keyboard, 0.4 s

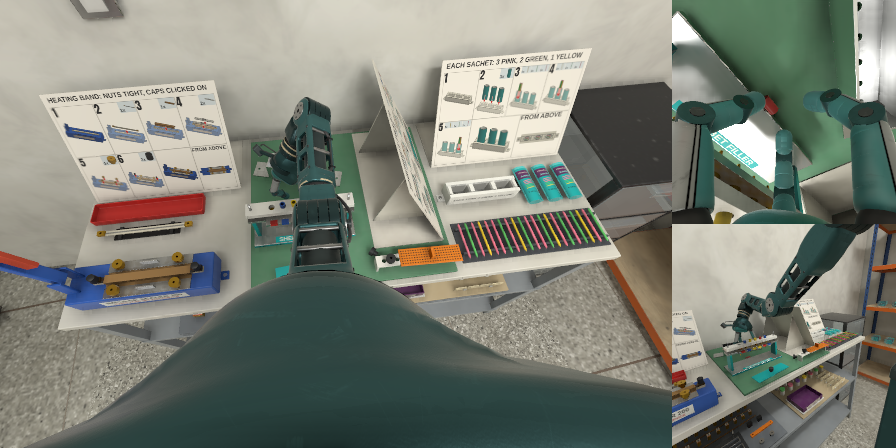R -112 699 479, -1 100 5, 83 -2 56, 43, tips 0 -29 152, 26 15 153, -26 15 153. Base. Head -7 62. Camera 773, 0 88 47, 100 0 0

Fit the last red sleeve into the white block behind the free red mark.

> d2 f17 s4 q2
